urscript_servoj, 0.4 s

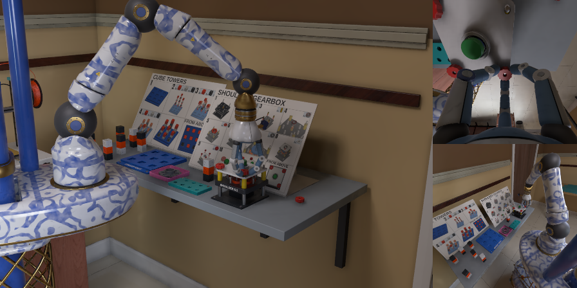R joints 9 28 -16 102 10 51 66, 490 -165 110, 0 0 -100, -8 -100 0, 21, tips 0 -18 146, 16 9 145, -16 9 146. Torso joints 498. Base. Camera -137 -1352 583, 40 87 -28, 91 -41 0
servoj([0.1559, 0.4937, -0.2722, 1.7828, 0.1680, 0.8877, 1.1523])
rq_move(218)
set_thumb([0.000, -0.018, 0.146])
set_index([0.016, 0.009, 0.145])
set_middle([-0.016, 0.009, 0.146])
set_torso([0.498])
set_base([0.000, 0.000, 0.0000])

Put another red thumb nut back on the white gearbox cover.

servoj([0.0003, 0.5239, -0.4768, 1.7832, 0.3001, 0.9060, 1.9269])
rq_move(245)
set_thumb([0.000, -0.007, 0.140])
set_index([0.001, 0.003, 0.138])
set_middle([-0.003, 0.000, 0.139])
